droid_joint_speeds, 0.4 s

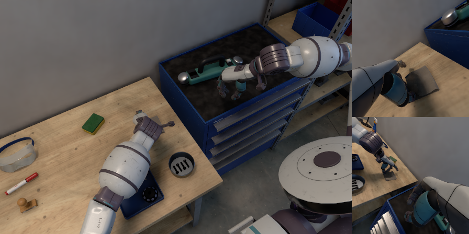R joints 147 49 -79 123 -91 79 -132, 618 -63 219, 1 1 -100, 87 50 1, 20, tips 22 38 153, 30 78 154, 6 78 154. L joints 140 65 -100 118 62 -66 60, 750 281 20, 6 0 -100, -100 0 -6, 51, tips 23 -47 152, 35 -167 131, 6 -69 152. Torso joints 281. Camera 121 438 1032, 51 -26 -82, -49 -87 -3

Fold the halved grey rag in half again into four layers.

[0.00, 0.00, 0.00, 0.00, 0.00, 0.00, 0.00, 0.84, 0.000, 0.000, 0.000, 0.000, 0.000, 0.000, 0.000, 0.000, 0.000, 0.00, 0.00, 0.00, 0.00, 0.00, 0.00, 0.00, 0.50, -0.006, 0.036, 0.003, 0.000, 0.000, 0.000, 0.001, -0.003, 0.003, 0.000]
